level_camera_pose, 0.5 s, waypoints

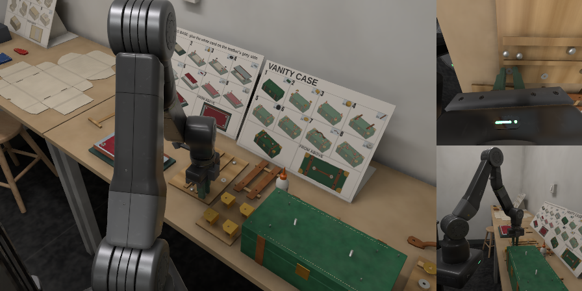R -42 814 772, 0 100 0, 49 0 87, 15. Base. Camera 834, 0 64 77, 100 0 0
R490704443500600500549500587015 B500500500

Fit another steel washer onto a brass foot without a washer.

R488698444500600500550500587012 B500499500
